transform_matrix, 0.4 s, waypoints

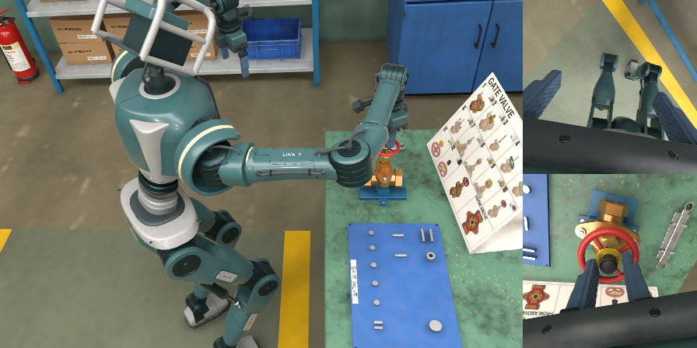R 520 -289 189, 0 0 -100, 21 98 0, 28. L 314 161 286, 0 0 -100, 0 -100 0, 110. Base. Camera -250 -1054 1196, 31 62 -72, 84 -53 -9
right matrix: -0.978 0.210 0.004 0.520 0.210 0.978 0.002 -0.289 -0.003 0.002 -1.000 0.189; gripper: 0.028
left matrix: 1.000 0.002 0.001 0.314 0.002 -1.000 0.001 0.161 0.001 -0.001 -1.000 0.286; gripper: 0.110
base: 0.000 0.000 0.000

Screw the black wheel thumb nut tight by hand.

right matrix: -0.994 0.111 0.002 0.520 0.111 0.994 0.000 -0.289 -0.002 0.000 -1.000 0.189; gripper: 0.012
left matrix: 1.000 0.002 0.001 0.314 0.002 -1.000 0.001 0.161 0.001 -0.001 -1.000 0.287
